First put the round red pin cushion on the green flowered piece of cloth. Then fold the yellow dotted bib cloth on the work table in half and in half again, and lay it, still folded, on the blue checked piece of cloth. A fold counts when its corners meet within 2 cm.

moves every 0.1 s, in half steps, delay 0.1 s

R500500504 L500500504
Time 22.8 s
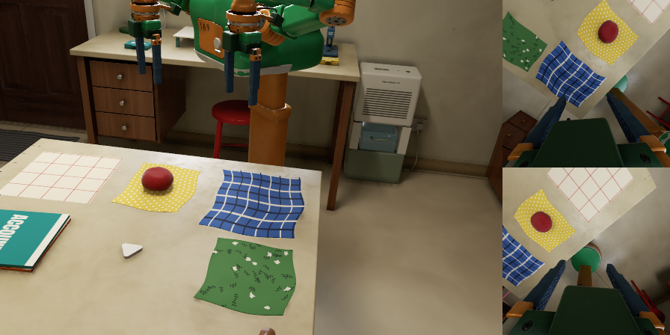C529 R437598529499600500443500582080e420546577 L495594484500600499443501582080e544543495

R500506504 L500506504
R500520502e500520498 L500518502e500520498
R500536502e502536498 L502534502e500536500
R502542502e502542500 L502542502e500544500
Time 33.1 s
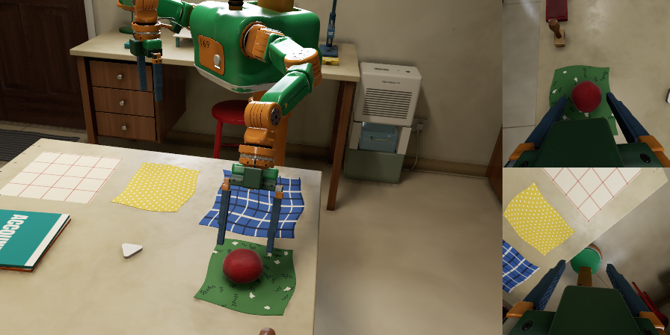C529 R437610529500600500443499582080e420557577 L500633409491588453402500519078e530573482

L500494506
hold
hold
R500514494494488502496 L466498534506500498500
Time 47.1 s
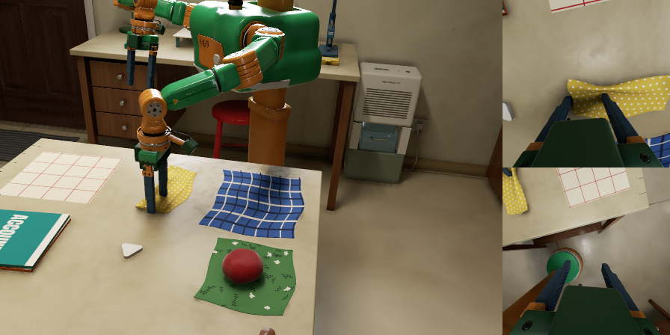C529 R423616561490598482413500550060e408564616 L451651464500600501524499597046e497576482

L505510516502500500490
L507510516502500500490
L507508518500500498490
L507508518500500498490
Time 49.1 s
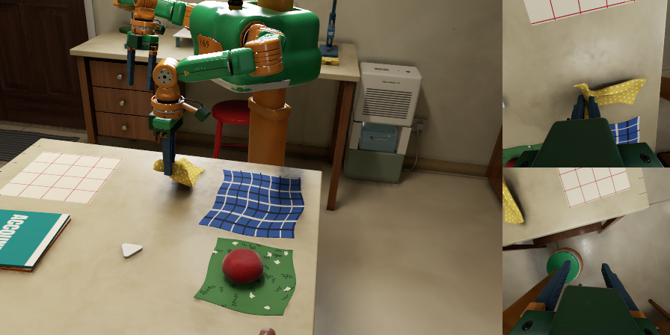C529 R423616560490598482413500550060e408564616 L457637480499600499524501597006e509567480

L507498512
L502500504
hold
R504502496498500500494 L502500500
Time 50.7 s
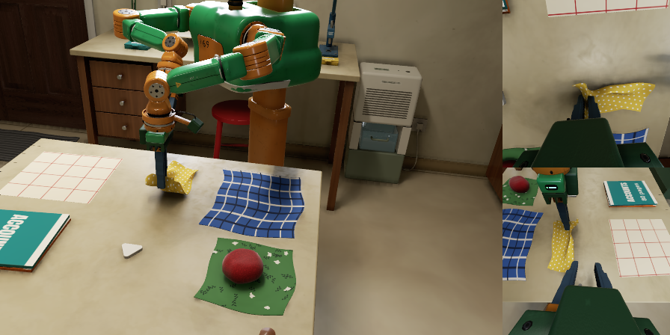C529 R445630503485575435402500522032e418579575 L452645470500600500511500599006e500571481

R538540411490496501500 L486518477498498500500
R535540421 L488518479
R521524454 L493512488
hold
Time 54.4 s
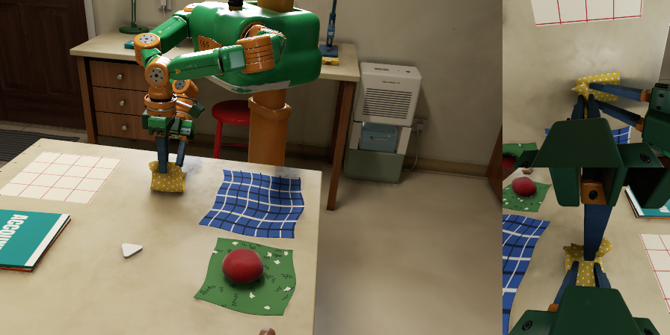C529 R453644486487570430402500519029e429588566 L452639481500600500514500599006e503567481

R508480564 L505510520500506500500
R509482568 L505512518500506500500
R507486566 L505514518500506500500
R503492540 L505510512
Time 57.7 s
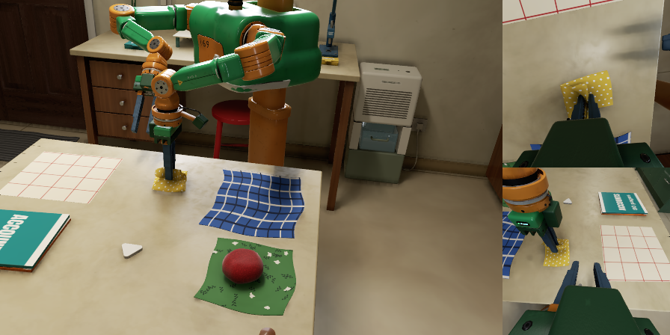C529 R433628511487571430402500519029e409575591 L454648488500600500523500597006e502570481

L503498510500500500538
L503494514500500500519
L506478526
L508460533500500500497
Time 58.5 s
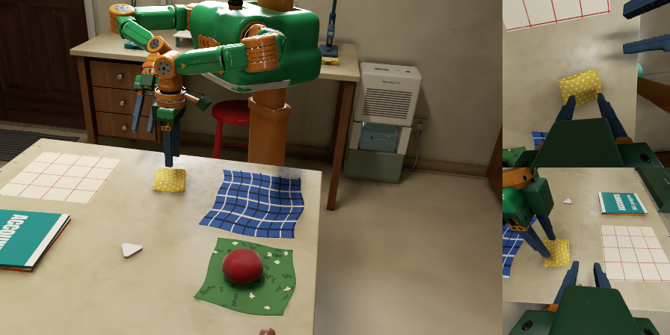C529 R433628511487570430402500519029e409575591 L455636489500600503520497598042e505566481

L494498446506494500500
hold
L500498500496498500500
hold
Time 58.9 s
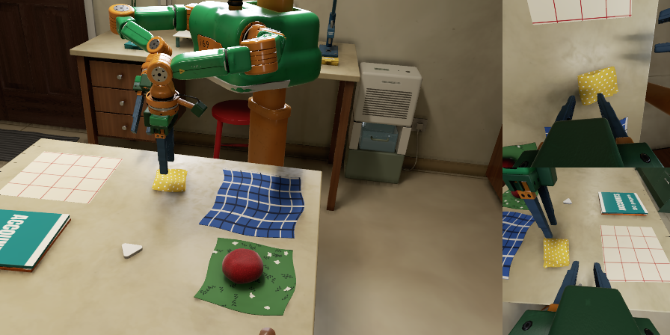C529 R433628511487571430402500519029e409575591 L454636479501600508515492599042e505567481

hold
L513516487496500500500
L526534474492500501500
L528538474490500503500e522506496
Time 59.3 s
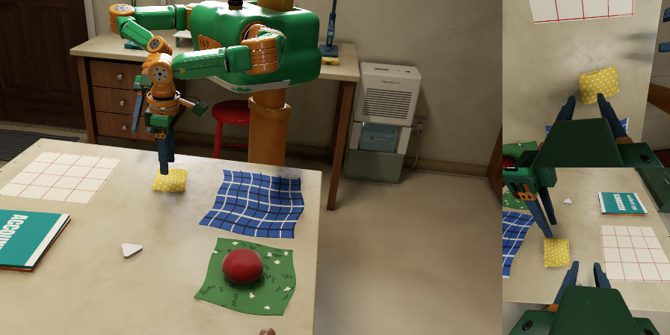C529 R432628511487571430402500519029e409575591 L456638477501600505515495599042e507569480

L525534480492500503500e514508497
R500500504 L513528491494500500500
L504524504
L499520512
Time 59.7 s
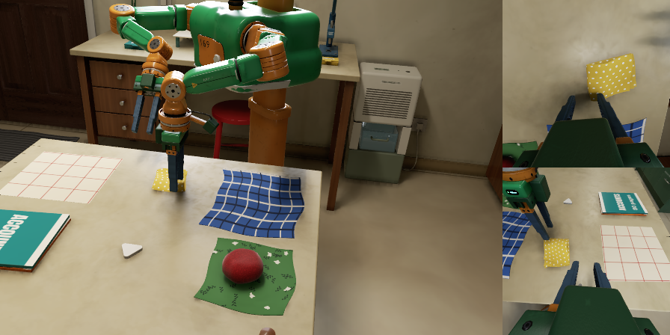C529 R433628511487571430402500519029e409575591 L461646473500600500515500599042e510571480

L499516514
L499514514
L499512514
L499506510
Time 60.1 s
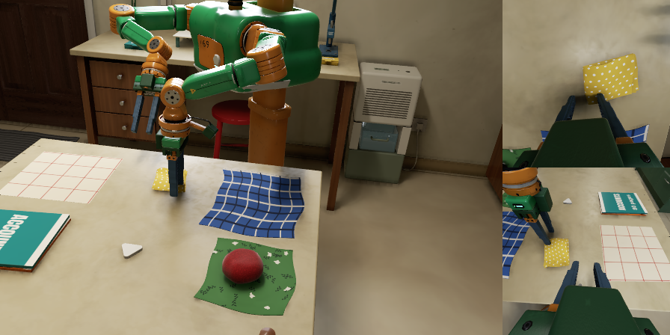C529 R433628511487571430402500519029e409575591 L460650476500600500515500599042e509572480

hold
hold
hold
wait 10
L500484502
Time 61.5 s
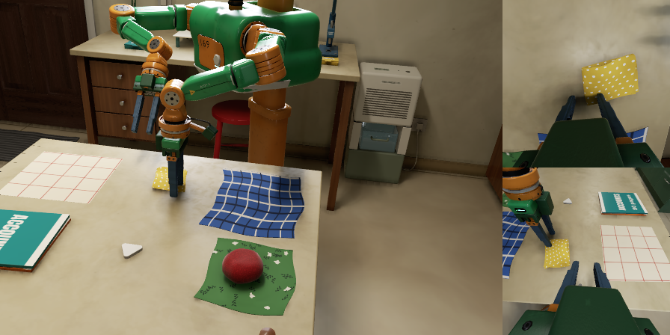C529 R433628511487571430402500519029e409575591 L460650477500600500515500599042e508572480

L496470504502500500500
L479468515508500499500
L466474526512500497500
L473484520508500497500
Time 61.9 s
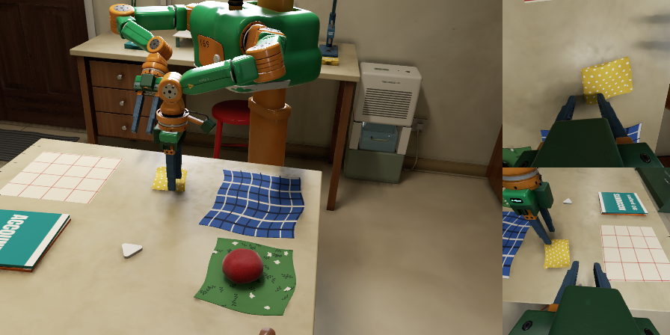C529 R433628511487571430402500519029e409575591 L457644478500600504515496599042e505570480

hold
hold
hold
hold
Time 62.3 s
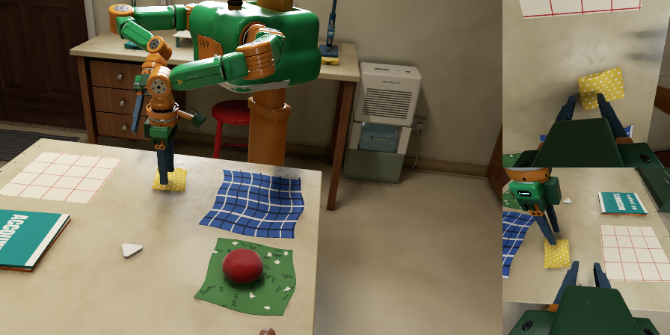C529 R433628511487571430402500519029e409575591 L454643480501600506515494599042e504570480

L500522502
L500542502
L500536502
L500522502
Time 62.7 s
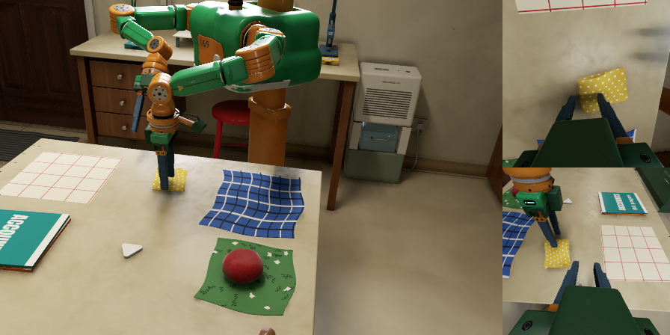C529 R432628511487571430402500519029e409575591 L454649480501600507515493599042e502573480

L502510502
hold
hold
hold
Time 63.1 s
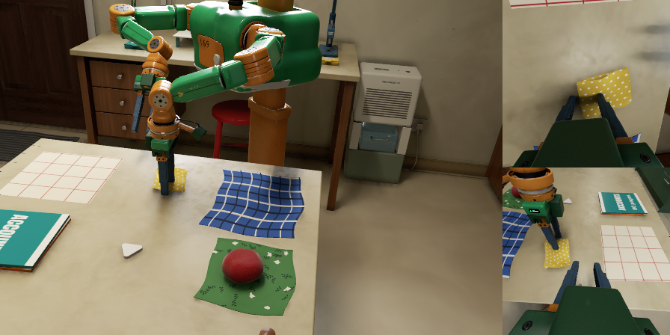C529 R433628511487571430402500519029e409575591 L454651480501600507515493599042e502573480

hold
L502504506502500500491
L503504510504500500483
L503504510506500500500
L503504510506500500490
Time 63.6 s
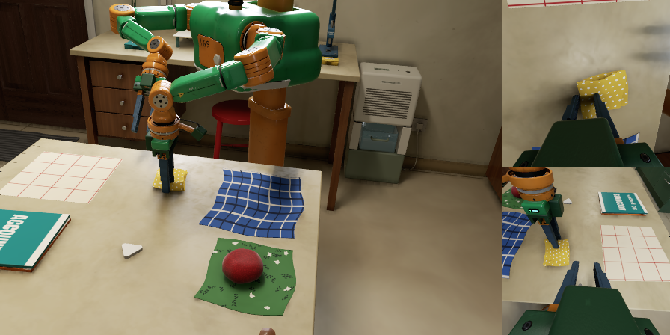C529 R433628511487571430402500519029e409575591 L454651481501600509515491598027e502574480

L503504512504500498500
L503504514502500498490
L503504514502500500490
L505504514500500500491
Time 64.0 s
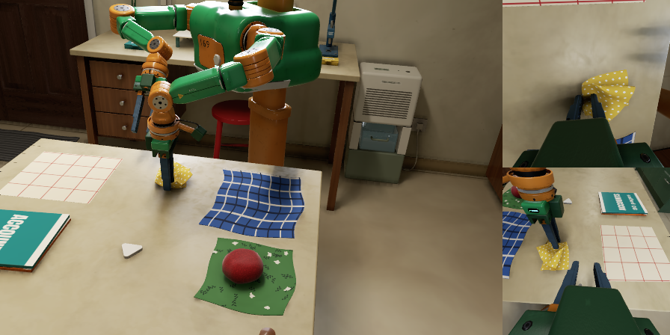C529 R433628511487571430402500519029e409575591 L455650483502599512515488598017e502574480

L505502514500500500492e498496500
L505504512500500500492e496496500
L503504510500500500492
L502504506500500498493
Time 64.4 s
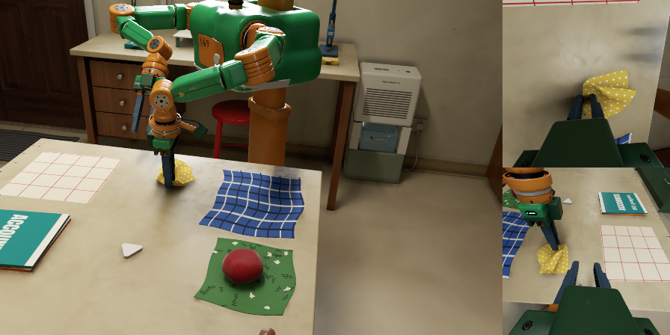C529 R433628511487571430402500519029e409575591 L455650485501599512515488598014e503573480

hold
L502504504500500500500
hold
hold
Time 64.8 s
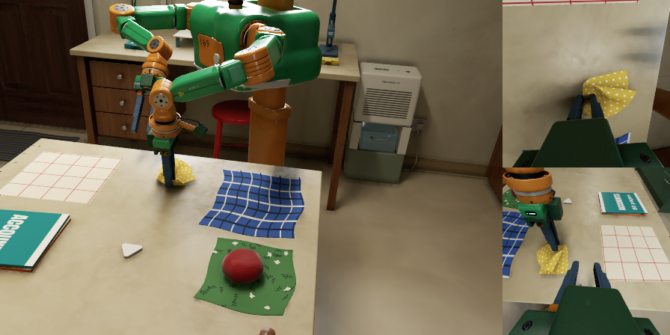C529 R433628511487571430402500519029e409575591 L455650485501599512515487598014e503573480

hold
hold
L502504504492500501512
L502504504486500501523
L502502504486500501500
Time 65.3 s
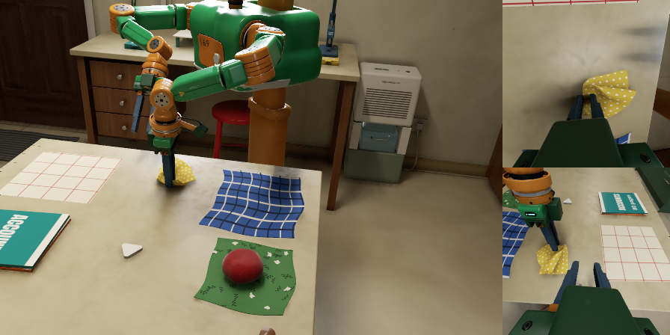C529 R433628511487571430402500519029e409575591 L455650485501600509515491598031e503572480

L500500504490500501510
L500500502492500503500
L502500502494500502509
L502500502496500500500
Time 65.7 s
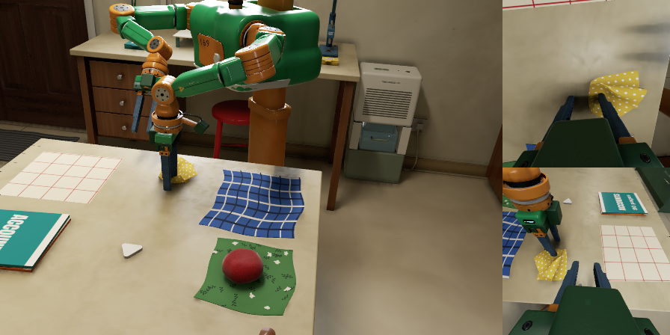C529 R433628511487571430402500519029e409575591 L455650485500600501515499599055e503571480

L502498504
L502492506
L502484506
L500468504
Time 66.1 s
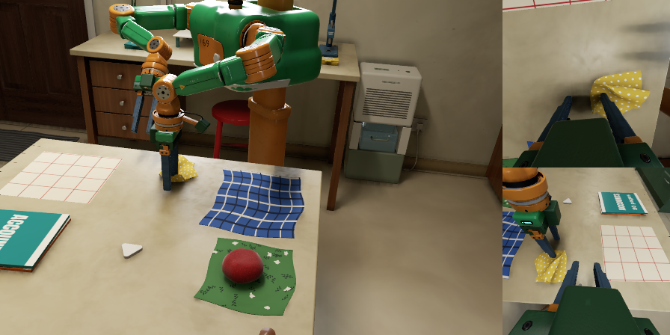C529 R433628511487571430402500519029e409575591 L455649485500600500515500599056e504570480

L500458500
L500470500
hold
hold
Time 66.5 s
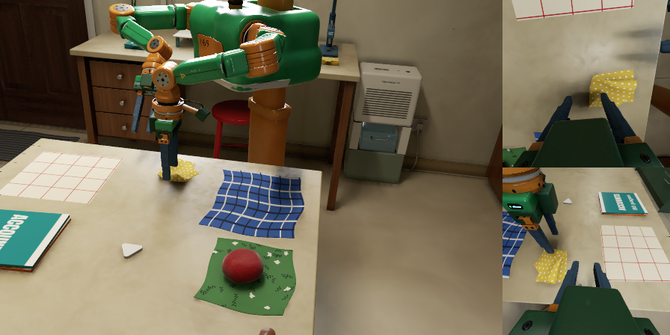C529 R433628511487571430402500519029e409575591 L455642485500600500515500599056e505568480

hold
R532514504500498500510 L507498512500512500479
R565530506500496500519 L512496521500524500460
R577534505500496500500 L514496523500526500469
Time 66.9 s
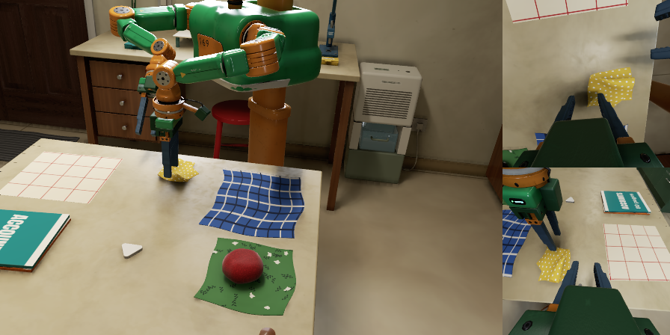C529 R439632511488571430402500518048e411578587 L456642487500600500524500597022e506568480

R575534505500496500500 L514498525500524500478
R569544505 L519500537500516500500e502492502
R561548506 L523502544500508500500
R538530505 L516502531
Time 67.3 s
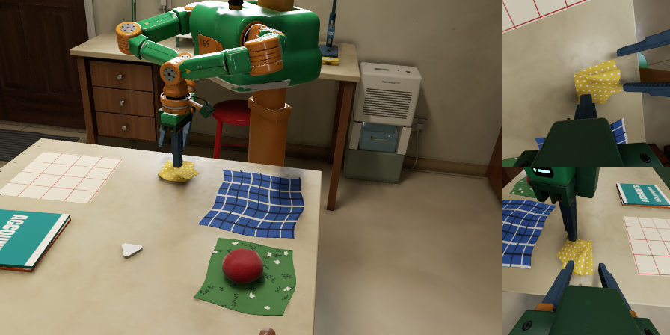C529 R455641512488570430401500517048e418588577 L460642494499600500536501593000e507567480

hold
hold
hold
hold
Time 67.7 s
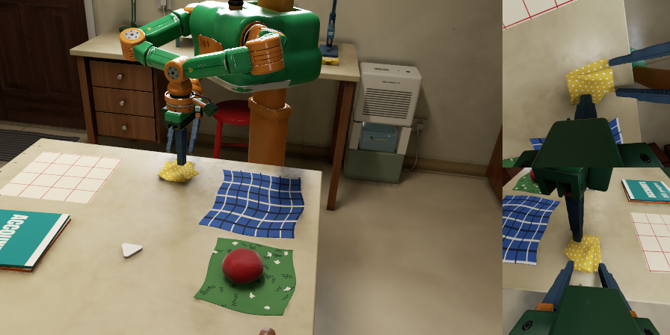C529 R456642512489571430401500516048e419589576 L460642495500600500536500593000e507567480

hold
R499518492 L502506498
R497534482500500498500 L502514494
R497532486 L500512496
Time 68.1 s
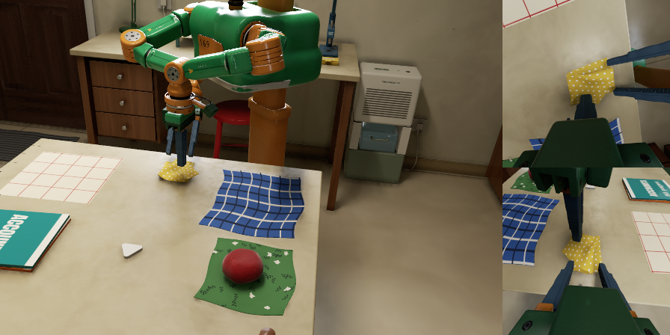C529 R456646510489571430401501516048e420591576 L461644495500600500536500593000e508568480

R500526496 L500508500
R502514504
hold
R500510502502500498500
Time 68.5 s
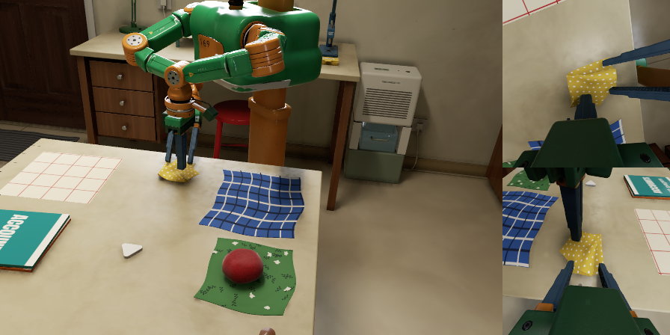C529 R456648509489570429401501516048e420593576 L461645494500600500536500593000e507568480

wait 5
L498500500
hold
hold
hold
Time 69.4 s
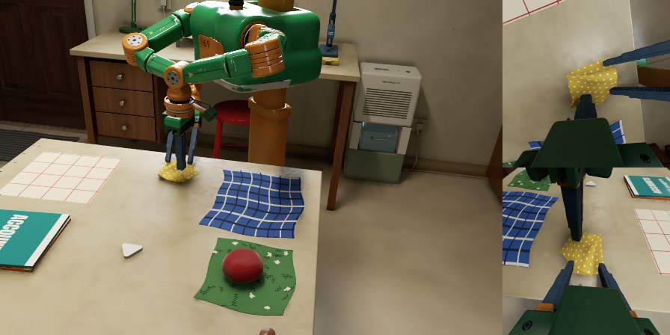C529 R456648509489570429401501516048e420593576 L460645494500600500536500593000e507568480

R500504506 L502510500
R503498508 L502522500
R503504508 L502526502
R503510508 L502520504
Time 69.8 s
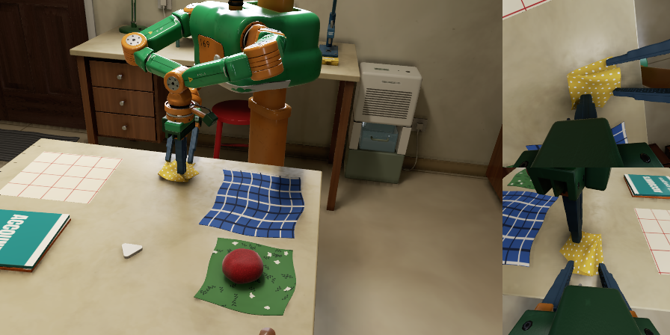C529 R456648510489570430401501516048e420593577 L460649494500600500536500593000e507570480

R503510508 L502512504
hold
hold
hold
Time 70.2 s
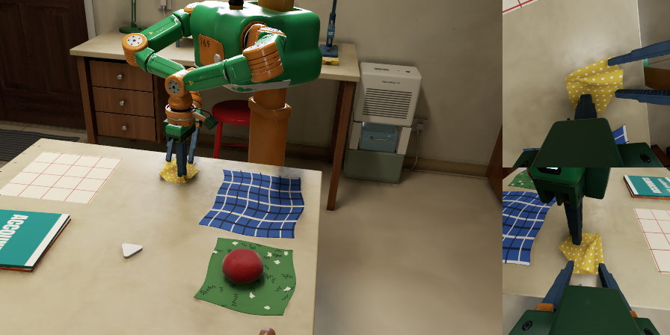C529 R456648510489569429401501516048e420593577 L461650494499600500536500593000e506571480

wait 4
L499504508500486498500
L497502514500474498500
L495502518500472500500
L495504518500474500500
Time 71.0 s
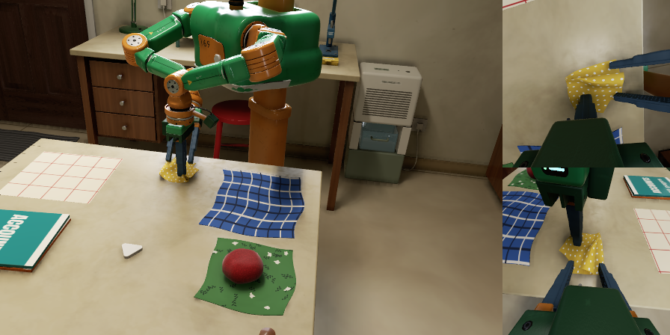C529 R456648510489570429401501516048e420593577 L460650496500600500524500597000e505571480

L497504512500482500500
hold
hold
L497502508502488500500
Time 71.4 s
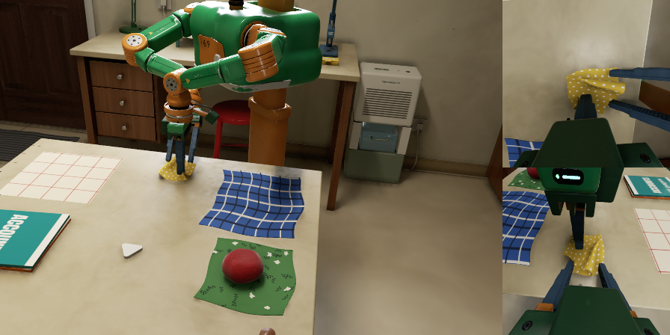C529 R456648510489570429401501516048e420593577 L460650497500600499514501599000e504571480

L491502515502478500500
L489504517500474500500
L491504515500474500500
L495502510502484500500
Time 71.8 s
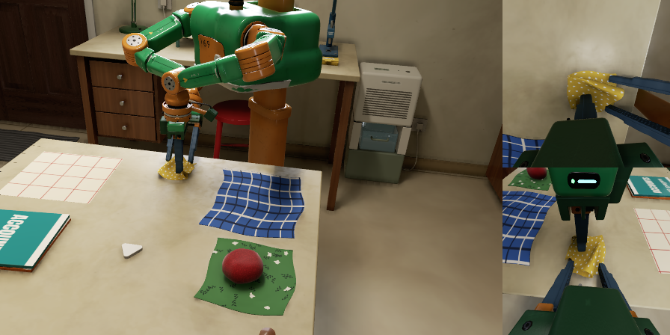C529 R456648510489570429401501516048e420593577 L458650500500600499498501600000e501571481

R500510504
L498504502
hold
hold
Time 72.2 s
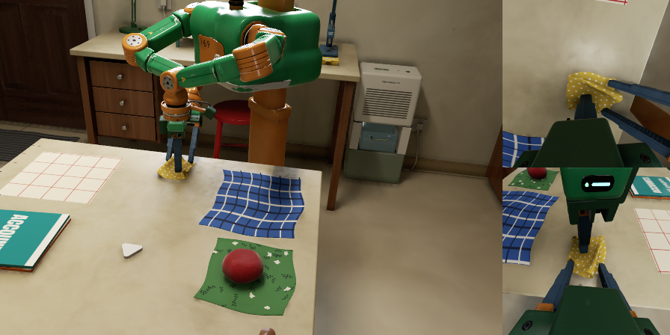C529 R456648510489570429401501516047e420593577 L458650500500600500494500600000e501571481

R500508504
R501498510
R503486518502500498490
R508478522502500498490
R512480521502500500478
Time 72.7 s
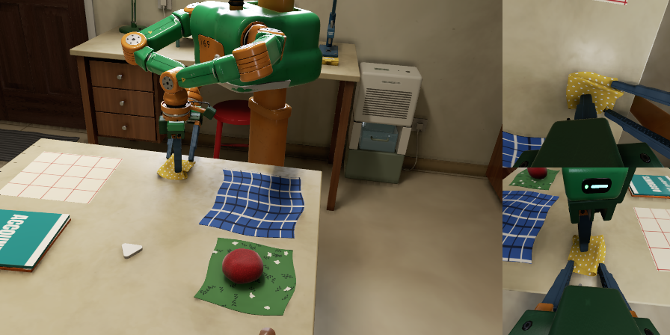C529 R456646513490570430401502516037e419592578 L457650500500600500494500600000e501571481

R517486513
R519490507500500500470
R518490503
R518492501
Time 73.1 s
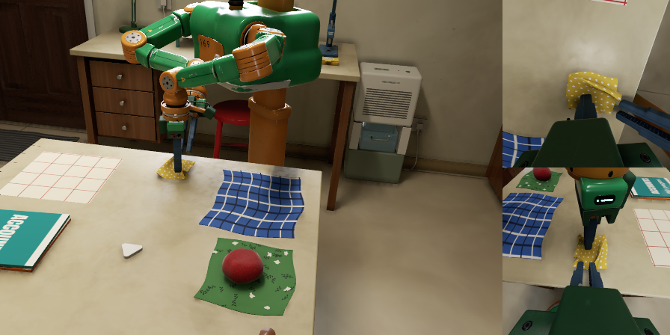C529 R460643515490571430401501516000e420591575 L457650500500600500494500600000e501571481

R510496501
hold
hold
R500500502
hold
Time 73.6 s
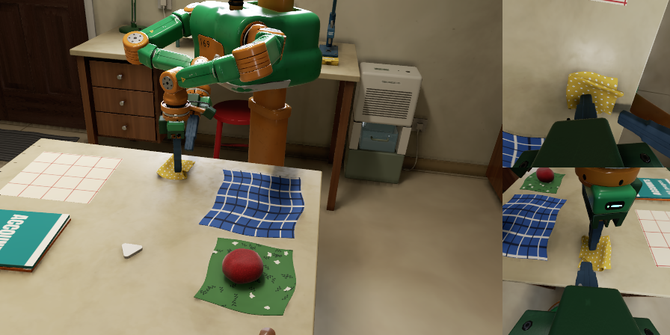C529 R462642515490571430401501516000e421591574 L457650500500600500494500600000e501571481

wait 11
L500482502
L502462500500502500500e506476502
L504464494500512500500
L503476490500524500500
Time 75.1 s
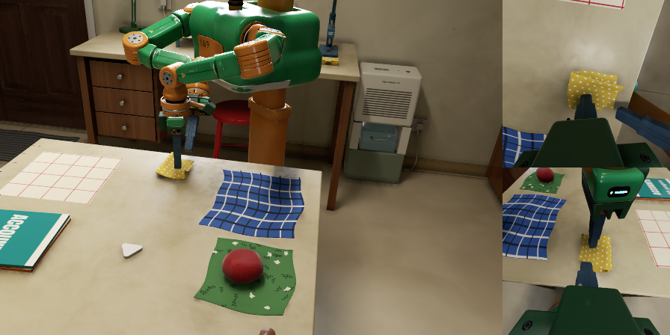C529 R462642515490571430401502516000e421591574 L457645500500600500496500600000e503567481

L505484486500528500500
L505486486500528500500
L503492492498518500500
hold
